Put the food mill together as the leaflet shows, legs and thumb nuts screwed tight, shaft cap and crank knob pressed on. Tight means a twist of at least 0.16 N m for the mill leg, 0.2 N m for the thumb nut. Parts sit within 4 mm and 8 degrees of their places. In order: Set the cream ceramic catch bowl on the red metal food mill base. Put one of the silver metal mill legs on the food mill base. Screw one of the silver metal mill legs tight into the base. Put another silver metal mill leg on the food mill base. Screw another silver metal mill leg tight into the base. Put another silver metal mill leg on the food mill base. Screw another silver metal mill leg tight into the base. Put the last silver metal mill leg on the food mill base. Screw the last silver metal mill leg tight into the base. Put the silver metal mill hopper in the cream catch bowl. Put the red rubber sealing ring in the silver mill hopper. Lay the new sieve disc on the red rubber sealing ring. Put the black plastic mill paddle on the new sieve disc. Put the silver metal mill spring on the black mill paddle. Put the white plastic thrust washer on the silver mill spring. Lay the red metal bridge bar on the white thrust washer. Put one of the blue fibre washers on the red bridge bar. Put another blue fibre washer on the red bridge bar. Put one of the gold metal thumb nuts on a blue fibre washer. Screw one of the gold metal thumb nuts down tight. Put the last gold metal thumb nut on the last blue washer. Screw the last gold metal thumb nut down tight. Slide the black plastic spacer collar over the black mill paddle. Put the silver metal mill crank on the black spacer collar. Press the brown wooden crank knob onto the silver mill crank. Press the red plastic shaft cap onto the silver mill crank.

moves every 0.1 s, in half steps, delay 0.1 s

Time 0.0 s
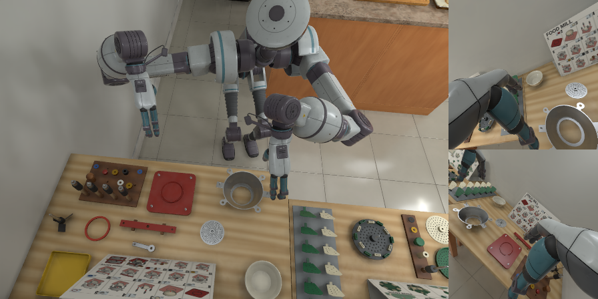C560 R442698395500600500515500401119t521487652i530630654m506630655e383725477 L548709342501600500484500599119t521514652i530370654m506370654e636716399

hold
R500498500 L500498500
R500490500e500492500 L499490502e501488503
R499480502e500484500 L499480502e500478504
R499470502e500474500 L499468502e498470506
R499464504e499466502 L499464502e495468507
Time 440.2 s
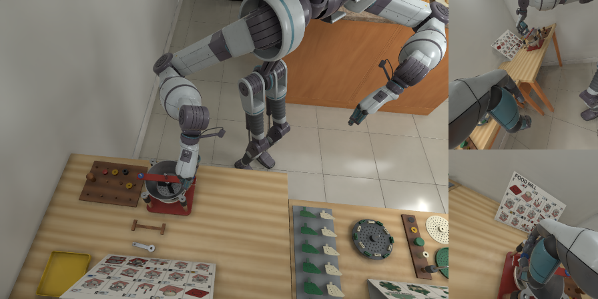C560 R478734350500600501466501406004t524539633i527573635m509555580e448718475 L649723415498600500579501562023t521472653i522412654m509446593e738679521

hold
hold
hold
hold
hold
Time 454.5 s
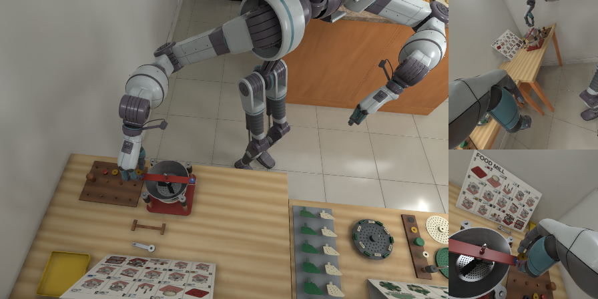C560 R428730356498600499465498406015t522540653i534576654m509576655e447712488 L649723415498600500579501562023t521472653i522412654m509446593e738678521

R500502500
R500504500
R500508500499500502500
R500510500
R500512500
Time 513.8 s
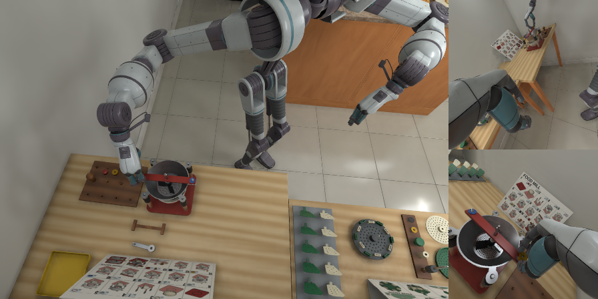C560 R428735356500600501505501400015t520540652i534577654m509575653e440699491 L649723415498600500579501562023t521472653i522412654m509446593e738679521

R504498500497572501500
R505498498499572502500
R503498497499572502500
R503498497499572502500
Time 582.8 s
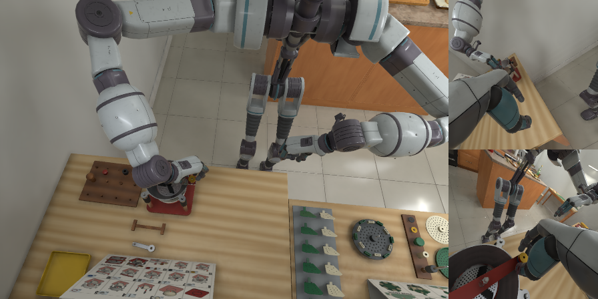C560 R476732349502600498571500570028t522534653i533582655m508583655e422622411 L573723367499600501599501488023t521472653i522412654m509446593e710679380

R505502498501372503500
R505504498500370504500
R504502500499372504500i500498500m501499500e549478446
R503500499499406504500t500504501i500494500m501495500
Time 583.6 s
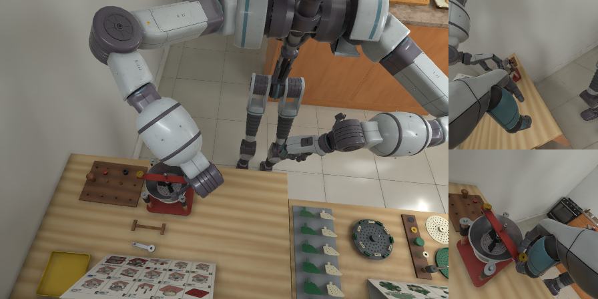C560 R477732349500600500473500596020t521537654i534577655m509578655e433618398 L573723368499600501599501488023t521472653i522412654m509446593e710678381

R496500499500628500500t502511497i499494498m499496498
R497498501500630500500t502512497i499494498m499493497
R499498502501630498500
R499496502501630498500t502511497i499493498m500491497
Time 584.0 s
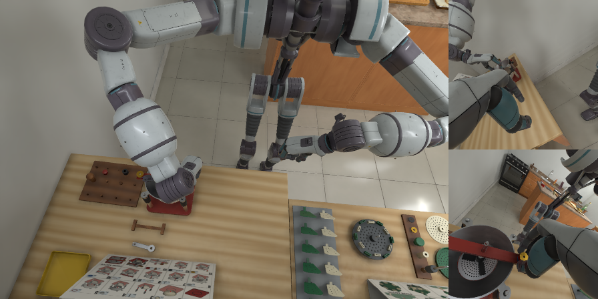C560 R476732349499600500556501583016t521540653i533575654m509578654e423623411 L573723367499600501599501488023t521472653i522412654m509446593e710678381

R500496500500630500500t502512497m500492497
R500496500498628499500
R500496500498622499500t502511497
R500496500497610497500
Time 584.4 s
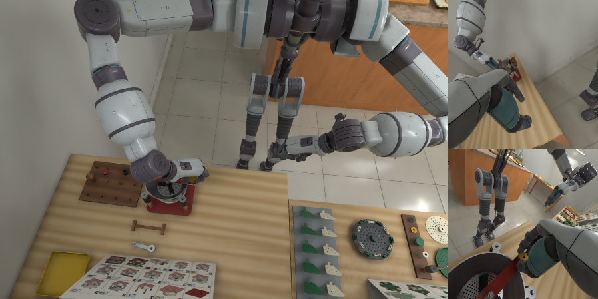C560 R476733350499600501599501510016t521540653i534575655m509577654e411626434 L573723368499600501599502488023t521472653i522412654m509446593e710678381

R503496499497592497500t501509498i499494498m500494498
R503496499496578499500t501508498
R501498498498572499500t501507498i499495498e496470543
R503496499498556499500i499496499m500495498
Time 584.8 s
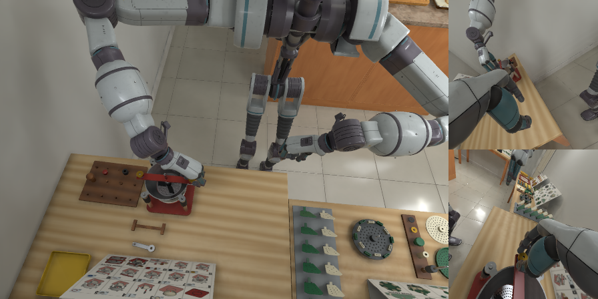C560 R477733350500600500587501451016t521539653i534575654m509577654e408624448 L573723368499600501599501488023t521472653i522412654m509446593e710678381

R501496498498538499500t501506498
R501500498500528500500t501507498m500496499e508462495
R501500498500526500500t501506498i499497499m500497499
R501498498499524502500t501505499e521438478
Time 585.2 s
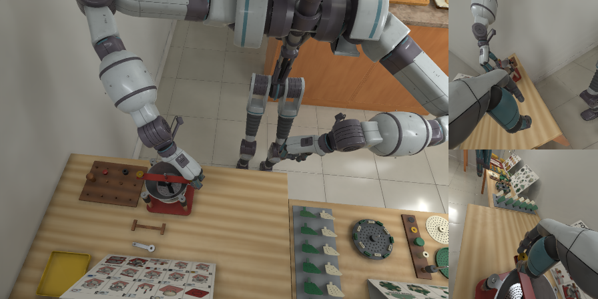C560 R477733350501600501570500429016t522538653i534575654m509576654e410616447 L573723368499600501599501488023t521472653i522412654m509446593e710678381

R500498500499524502500t501506499m500498499e529432469
R500498500499524502500t501507498m500497499e530432467 Le501500496
R501500503500524500500t501509498i499496499e517468485
R503492499500524500500t501509498m500496499e490512520
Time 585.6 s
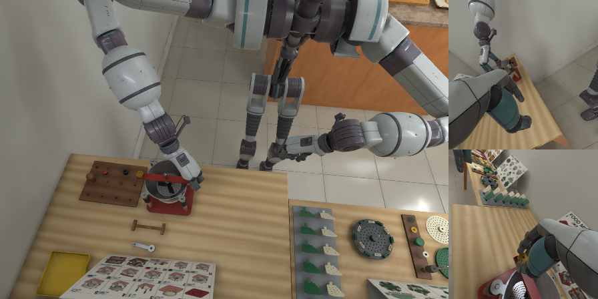C560 R477733350500600500557500418017t521538653i534575654m509576654e414604443 L573724368499600501599501488023t521472653i522412654m509446593e710678380

R499502502500526500500e474558535
R498498499500520500500e472556539
Rt502507498i499497499m500498499
Rt501504499i499498499m500499499
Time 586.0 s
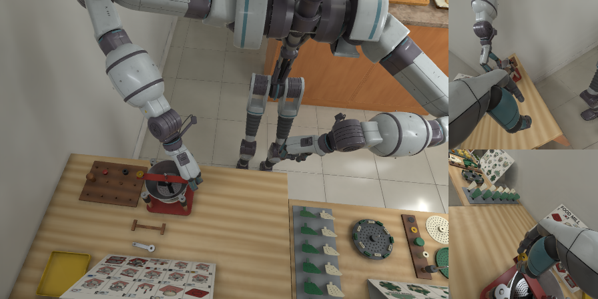C560 R477732350501600500545500411016t521538653i534575655m509576654e410613448 L573723368499600501599501488023t521472653i522412654m509446593e710677381

Rt501504499
hold
Rt501506498
Rm500498499
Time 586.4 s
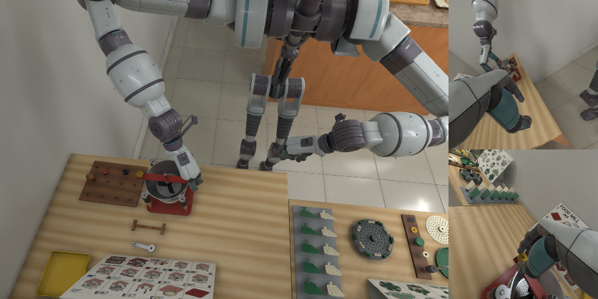C560 R477732349500600500545500411018t521537653i533575654m509576654e410613448 L573723367499600501599501488023t521472653i522412654m509446593e710677381

R500496500500502500500t500503500i500499500m500499500
R500496500500504500500t500499500i500499500m500499500
R499496502500496500500i500501500m500501500e500496504
R499498502500484500500t500499500e513468484
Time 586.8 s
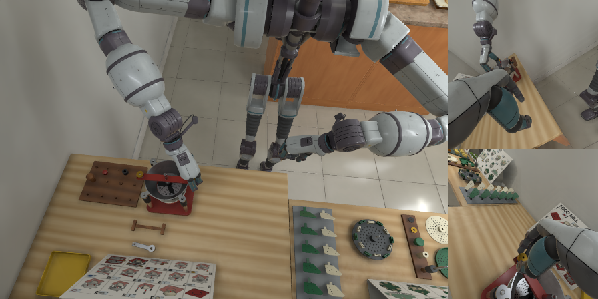C560 R477732349501600500543500410019t521537653i534576655m509577654e410614449 L573723367499600501599501488023t521472653i522412654m509446593e710677381

R499498502500476500500t500499500i500501500m500501500e523446468
R500498500500474500500t500497500i500501499m500502499e524452466
R499498497500474500500t500497500i500503499m500504499
R498502499500474500500m500504500e484538513
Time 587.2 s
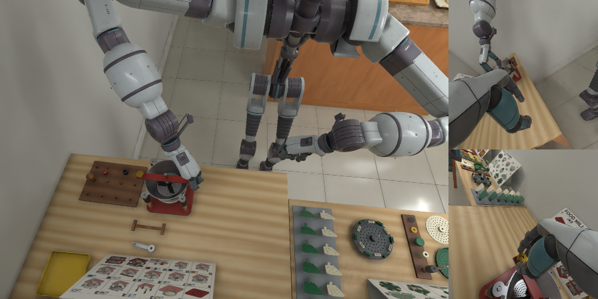C560 R477731349500600500557500418023t521535653i534578654m509579654e413606444 L573723367499600501599501488023t521472653i522412654m509446593e710678380

R497502501500474500500i500504501m500502501
R497500501500474500500
R499500502500474500500
R503500499500470500500
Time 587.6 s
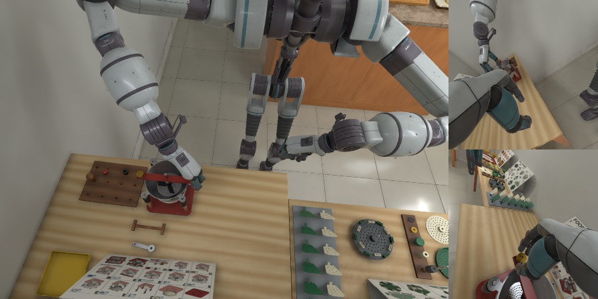C560 R477732350500600500571500430028t521534653i534582655m509582654e409619449 L573723368499600501599501488023t521472653i522412654m509446593e710678380

R501498498500456500500
R501500498501440498500
R498500499499432497500
R499502497501422498500
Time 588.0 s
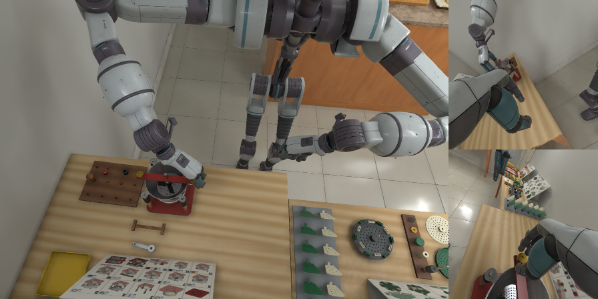C560 R477732350500600500590500457028t521534653i534582655m509582654e408627446 L573723368499600501599501488023t521472653i522412654m509446593e710678380

R499502497500408500500
R501500496500394500500
R501502496500382500500
R501502496502376501500
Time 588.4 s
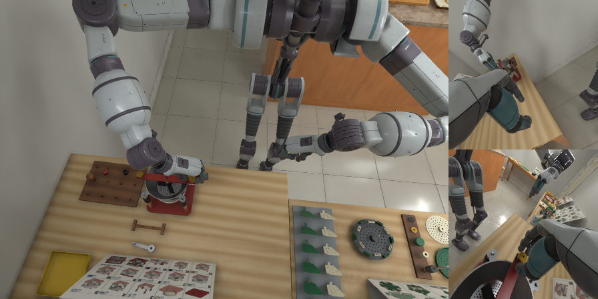C560 R476731350501600498598500521028t521533653i534582655m509582654e413626428 L573723368499600501599501488023t521472653i522412654m509446593e710678380

R501502496501372503500e568476370
R501502496501372503500
R503502499500370504500
R503502499500370504500
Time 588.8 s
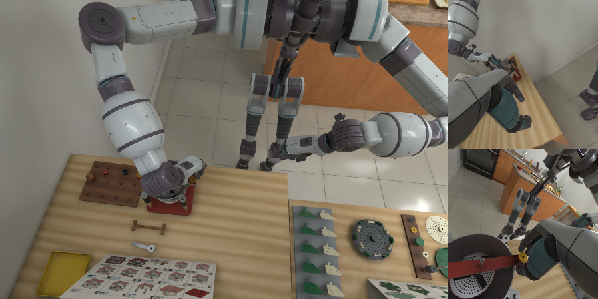C560 R476732349503600499547500588028t521533653i534582655m509582654e425623406 L573723367499600501599501488023t521472653i522412654m509446593e710678380

R503500499500370504500
R501500498500382504500t500503500i500497500m500498500
R500500500498424506500t500505500i500494500m500495500
R498500499499478504500t500505500
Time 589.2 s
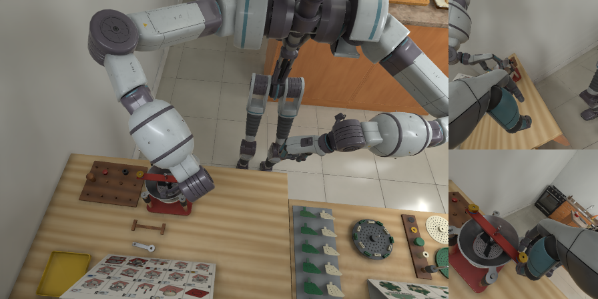C560 R477732349502600500465500594025t521535653i534581655m509581654e434618397 L573723367499600501599501488023t521472653i522412654m509446593e710678380

R496500500500546504500t500501500i500498500m499500500
R496500499501596503500t500503499i499498499m500500499
R496500499501624503500t501508498i499496498m500498498
R496500500500628500500t502513497i499494498m500495498
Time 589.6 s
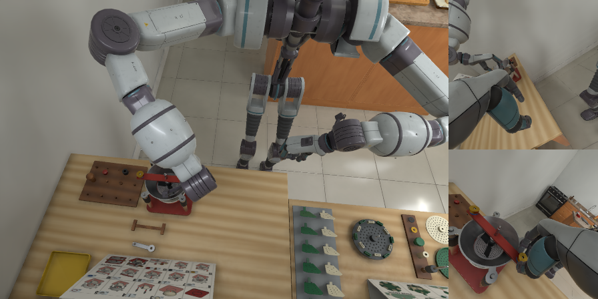C560 R477732349500600500501500600020t521538653i534578655m509579654e430621401 L573723367499600501599501488023t521472653i522412654m509446593e710678380

R497498503500630500500t502511497m499494498
R497498503500630500500t502511497i499493498m499493498
R497498501501630498500m500493498
R499498502499628497500t502511497
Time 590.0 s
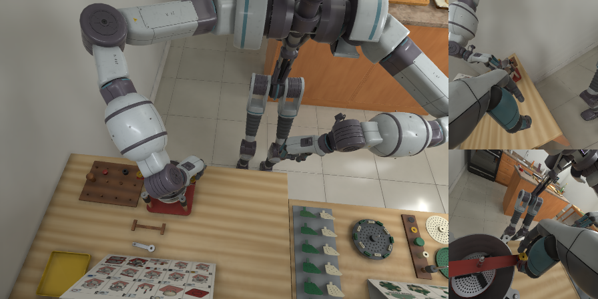C560 R476732349499600500578501562016t521540653i534576654m508578654e418625419 L573723368499600501599501488023t521472653i522412654m509446593e710678380

R499496502498622499500m500494498
R499496502498616499500
R501496503499600497500
R502496501497584497500e478502584
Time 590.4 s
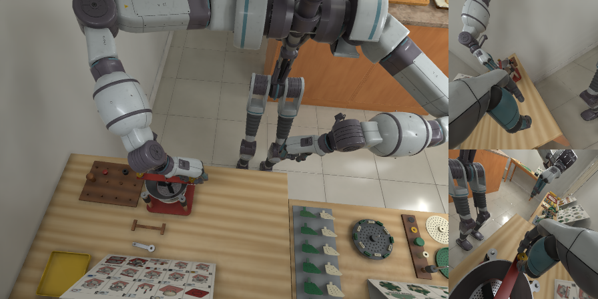C560 R476732350499600501599501485016t521540653i534576654m509577654e409627441 L573723368499600501599502488023t521472653i522412654m509446593e710678380

R502498501498574499500
R503496499497568501500
R502498501497554501500
R501496498498538499500
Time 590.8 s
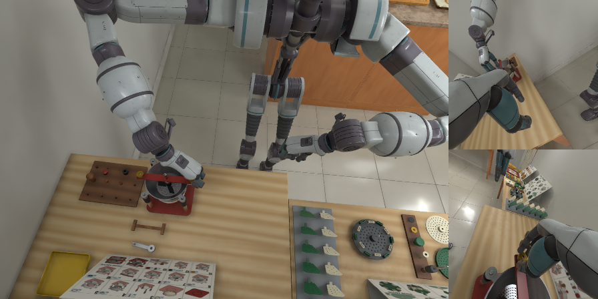C560 R477732350500600501579501439016t521540653i534576654m509577654e408623449 L573723368499600501599501488023t521472653i522412654m509446593e710678380

R501498498498532499500
R501498498500530500500
R500498500499530502500t502507498i499496499m500497499e525428473
R502498501499530502500t502509498m500496499e517452483
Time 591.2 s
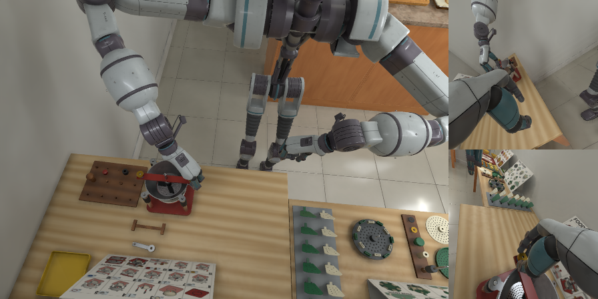C560 R477732350501600500564500423016t521540653i534576654m509577654e411612447 L573723368499600501599501488023t521472653i522412654m509446593e710678380

R502498501500530500500t502508498m500497499
R502498501500530500500
R499502502500522500500t502511497m500497499
Rt502512497i499496499m500496498
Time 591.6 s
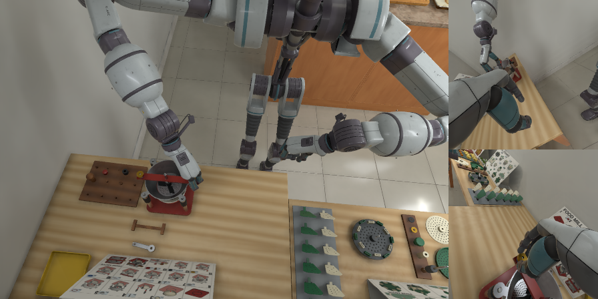C560 R477732350500600500547500412016t521539653i534576654m509577654e409616450 L573724368499600501599501488023t521472653i522412654m509446593e710678381

R501498498t502511497
Rt502507498i499496499m500497499
hold
R500498500500502500500t501505499i499498500m500498500
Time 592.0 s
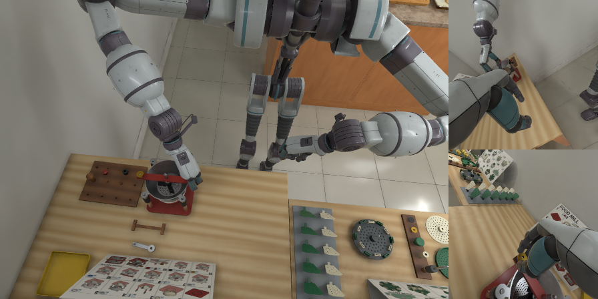C560 R477732350500600500545500411017t521539653i534576654m509577654e409617451 L573723367499600501599501488023t521472653i522412654m509446593e710677381

R500498500500504500500t500502500i500499500m500499500
R500498500500502500500t500501500i500501500m500501500
R500500500500490500500t500500499
R502500501500478500500t500500499i500501499m500501499
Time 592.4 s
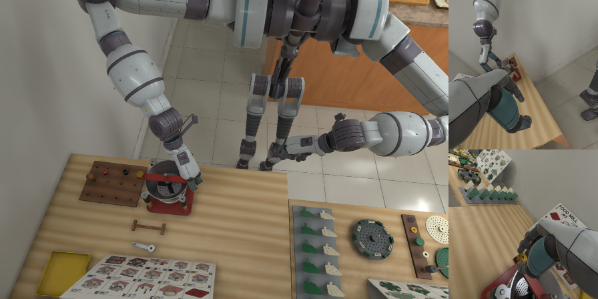C560 R477732350500600500544499410019t521538653i534577655m509578654e409616451 L573723368499600501599501488023t521472653i522412654m509446593e710677381

R501500498500474500500t500499500i500501500m500501500e535422447
R499500497500474500500t500497500i500504500m500504500e522456466
R498502499500474500500t500497500m500504500e496514500
R499492497500474500500i500502500
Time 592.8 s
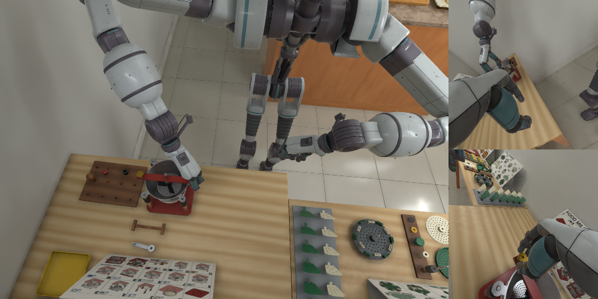C560 R477732349500600500559500420024t521536653i534580655m509580654e413608445 L573724367499600501599501488023t521472653i522412654m509446593e710678380

R498506506503474499500m500499500
R497502501501474498500i500501500m500499500
R499496497498472499500
R501500498500460500500m500501500
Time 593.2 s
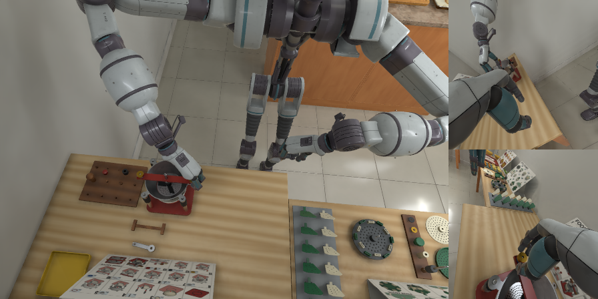C560 R477732350500600500573500432026t521534653i534581655m509581654e408621450 L572723368499600501599501488023t521472653i522412654m509446593e710678380

R501500498500446500500
R500500500501436498500
R498500499501428498500
R499502497500414500500
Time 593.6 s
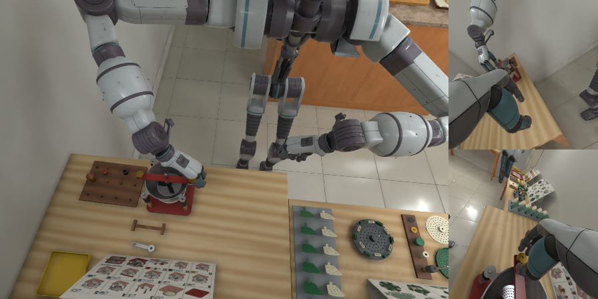C560 R477732350500600499593500463027t521534653i534582655m509582654e408628444 L573723368499600501599501488023t521472653i522412654m509446593e710678380

R500502496500400500500t501500501
R501502496500386500500
R503502497502376501500
R503502497502372501500e567474367
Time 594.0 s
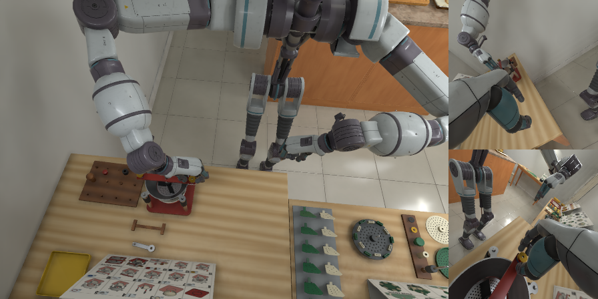C560 R476732350501600498594500533027t521534654i534582655m509582654e415626424 L573723368499600501599501488023t521472653i522412654m509446593e710678380

R501502496501372503500
R501502498500372504500
R502502501500370504500
R503502499500370504500
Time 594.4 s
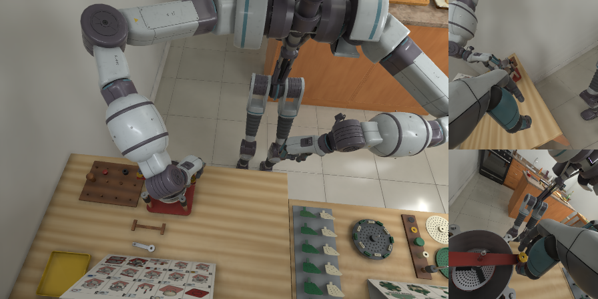C560 R476732349502600499534500594027t522534654i534582655m509582654e428622404 L573723367499600501599501488023t521472653i522412654m509446593e710678380

R501502498499372504500t500502500i500499500
R501500498499406504500t500505500i500496500m500497501
R500498500500452504500t500506500i500495500m500496501
R496500500500520504500i500495500m500495500
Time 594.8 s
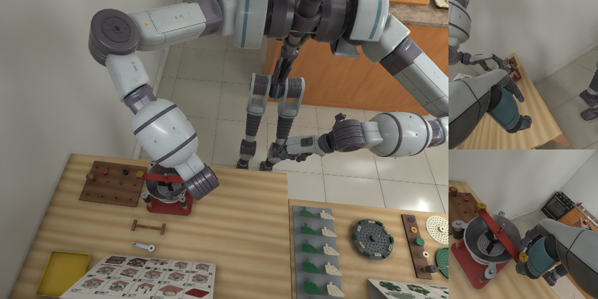C560 R477732349502600500462501592023t522537654i534580655m509581655e434618397 L573723367499600501599501488023t521472653i522412654m509446593e710678380

R496502500500580504500t500503499i499499500m500499499
R496502500501618503500t501508498i499497499m500498499
R496500500500628500500t502512496i499496498m500497498
R496498500500630500500
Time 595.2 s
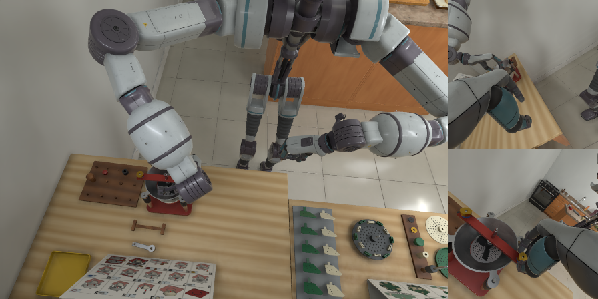C560 R477732349500600500515500599018t521539653i534578655m509578654e428621403 L573723367499600501599501488023t521472653i522412654m509446593e710678380

R497498503500630500500t502511497i499495498m500496498
R497496503501630498500t502512497i499493498m500495498
R499496504501630498500
R499496504501626498500
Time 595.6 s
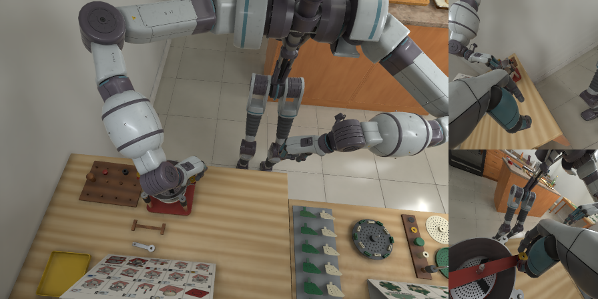C560 R476732349499600500586501551016t521541653i534578654m509578654e416625422 L573723367499600501599501488023t521472653i522412654m509446593e710678380

R501496503498618499500
R501496503498606499500
R502496501496590499500m500494498
R502496501496578499500
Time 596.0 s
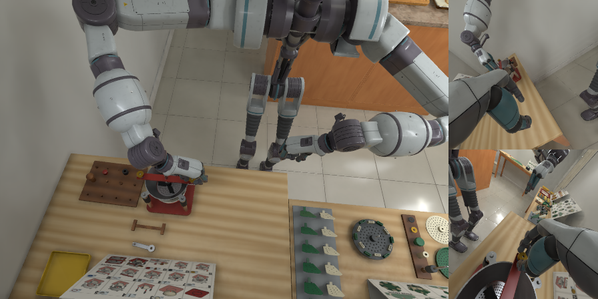C560 R476732350499600501597501476016t521541653i534578654m509578654e408627443 L573723368499600501599501488023t521472653i522412654m509446593e710678380

R503496499498572499500
R503496499498560499500
R503496499498544499500e503464514
R503496499498534499500t502511497m499496499
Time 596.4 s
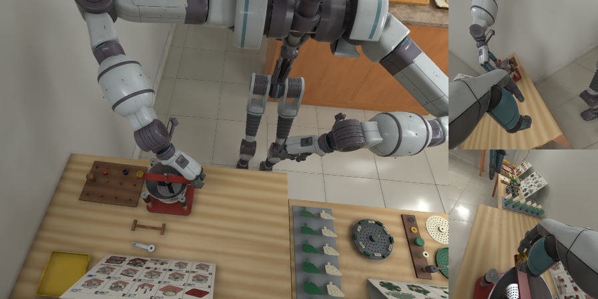C560 R477732350500600501577500436016t522541653i534577654m509577654e408623450 L573723368499600501599501488023t521472653i522412654m509446593e710678380

R503498499498530499500i499494499
R503498499499530502500t502510497i499495499m499497499
R501498498499530502500e527428470
R502498501500530500500t501509498m500498499e508476497
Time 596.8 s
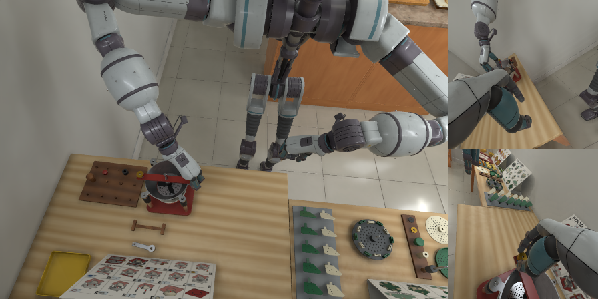C560 R477732350500600500562500421016t522540653i534577655m508577654e412610446 L573723368499600501599501488023t521472653i522412654m509446593e710678380

R504498501500530500500
R500496500500526500500
R498500499500516500500t502509497i499498499m500499499
Rt502508498m500499500
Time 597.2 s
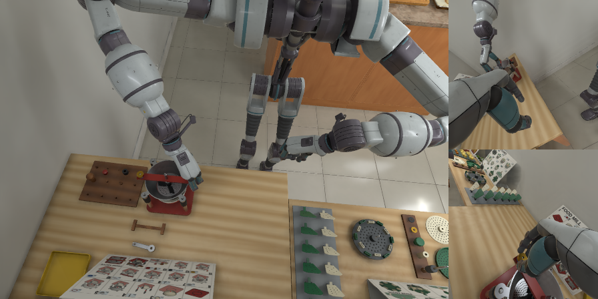C560 R477732350501600500545500411016t521540653i534577654m508577654e409616450 L573723368499600501599501488023t521472653i522412654m509446593e710678381

Rt502506498m500499500
Rt501508498i499496499m500498500
R500500500t502512497i499495499m500497499
hold
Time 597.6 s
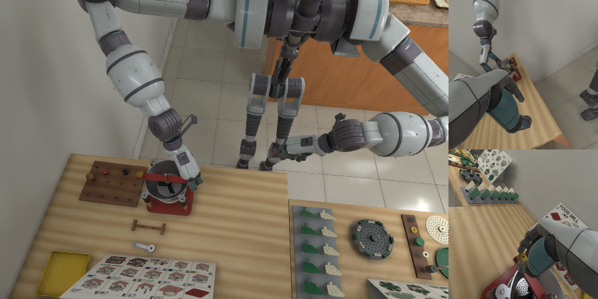C560 R477732350501600500545500410017t521539653i534577654m508576654e409617451 L573723367499600501599501488023t521472653i522412654m509446593e710678381

Rt502513497i499495499m500497499
hold
Rt501511497
R501500498500502500500t501505498i500497499m500498499
R501498498500504500500t500500499i500501500m500501500
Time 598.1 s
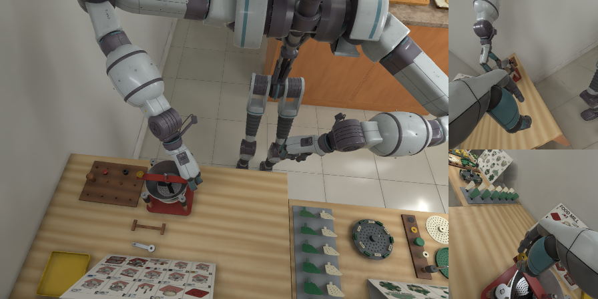C560 R477732350501600500545500410016t522540653i534577655m508576654e409617451 L573723368499600501599501488023t521472653i522412654m509446593e710678381

R501498498500496500500t501500500
R502498501500484500500t501500500i500502500
R500500500500476500500m500501500
R500500500500474500500t500499500i500502500m500502500e530434456
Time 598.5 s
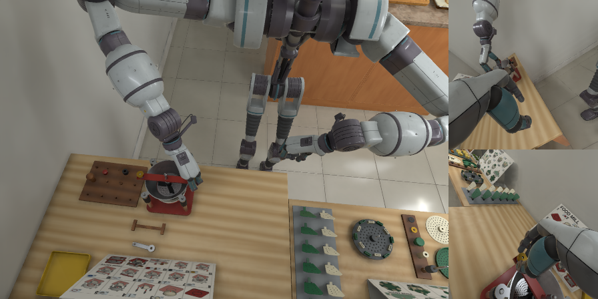C560 R477732350501600500550499413019t522538653i534579655m508578654e411610447 L573723368499600501599501488023t521472653i522412654m509446593e710678381

R499500497499476502500t500496500i500504500m500505500
R499500497500474500500t499496500m500505500e488530508
R498500499500474500500t499497500i500501500m500502500
R497500501501472498500t500499500m500499500
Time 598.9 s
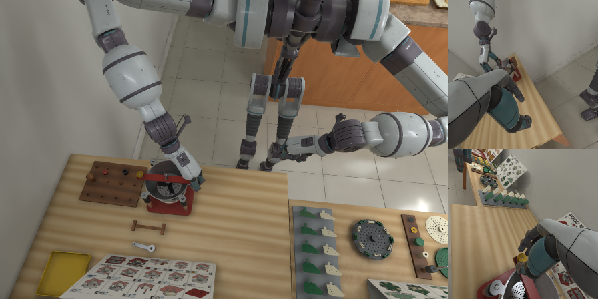C560 R477732349500600500564500424027t522534653i534582654m508582654e411612446 L573724367499600501599501488023t521472653i522412654m509446593e710678381

R500498500500472500500m500499500
R500500500500470500500
R501500498500456500500i500501500m501501501
R500500500501442498500
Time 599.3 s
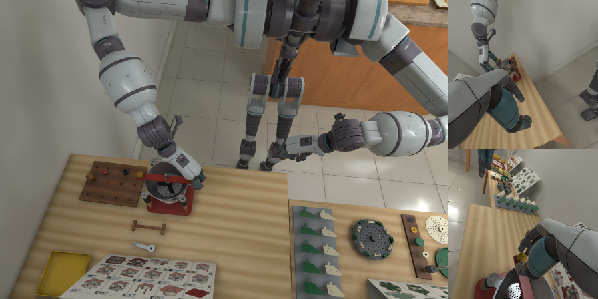C560 R477732349500600500579500438027t522534653i534581655m508581654e408624449 L573723368499600501599501488023t521472653i522412654m509446593e710678380

R500500500501432498500
R498500499501422498500t499500500
R499502497500408500500
R501502496500394500500
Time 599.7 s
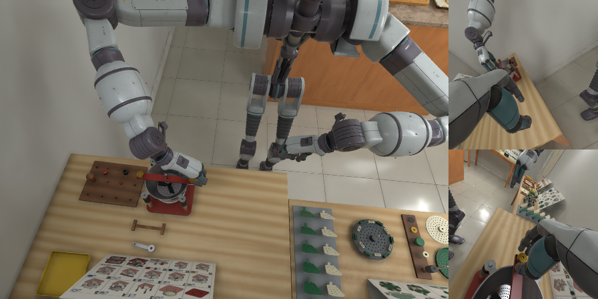C560 R476732350500600499599500483028t522534653i534582655m509582655e410627438 L573723368499600501599501488023t521472653i522412654m509446593e710678380

R501502496500382500500
R501502496502376501500
R501502496501372503500e570474370
R501502496501370503500
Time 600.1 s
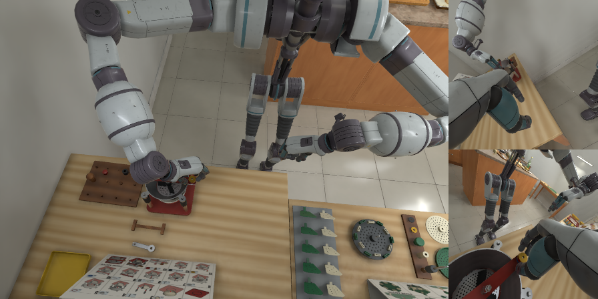C560 R476732349502600498580500560028t521534653i534582655m509582655e420625416 L573723367499600501599501488023t521472653i522412654m509446593e710678380

R503502499501370503500
R502504501500372504500
R503502499499372504500
R501498498499382504500t500503500i500498500m500497500
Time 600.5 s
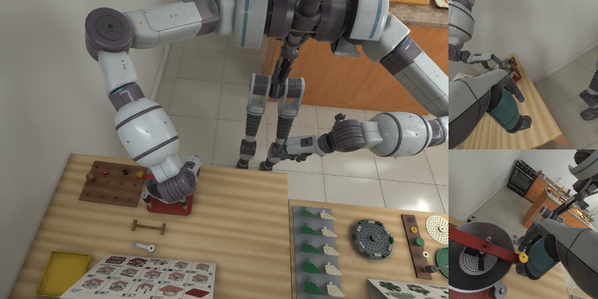C560 R477732349503600499504501600028t521534653i534583655m509582655e431620400 L573724367499600501599501488023t521472653i522412654m509446593e710678381

R501500498500422504500t500506500i500495500m500494500
R498500499500476506500
R496500500500546504500t500501500i500498500m500499500
R496500500499598504500t501504499i499499500m500498499
